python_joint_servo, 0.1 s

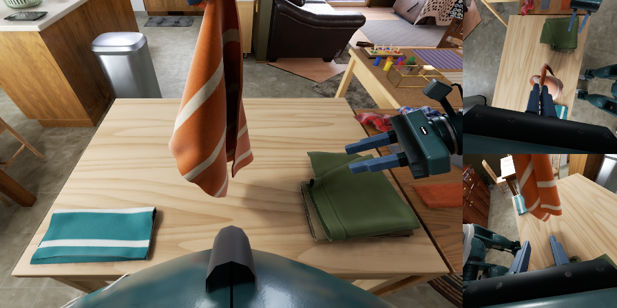R joints 105 86 -115 116 -41 51 -72, 387 -236 1101, 14 80 -58, 98 -18 0, 38. L joints 118 31 -75 95 109 -90 -22, 443 48 1355, 29 -34 -90, -95 1 -31, 4. Torso joints 495. Base. Head 0 48. Camera 108 -1 1421, 67 0 -74, 0 -100 0
right.servo_j([1.833, 1.495, -2.010, 2.030, -0.722, 0.897, -1.263])
right.gripper.move(0.038)
left.servo_j([2.066, 0.538, -1.317, 1.652, 1.900, -1.579, -0.391])
left.gripper.move(0.004)
torso.move(0.495)
base.move(0.000, 0.000, 0.000)
head.move(0.001, 0.837)

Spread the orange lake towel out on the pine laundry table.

right.servo_j([1.835, 1.499, -2.009, 2.037, -0.728, 0.894, -1.257])
left.servo_j([2.068, 0.542, -1.315, 1.656, 1.901, -1.579, -0.387])
left.gripper.move(0.000)
base.move(0.004, -0.006, 0.018)
head.move(0.002, 0.837)
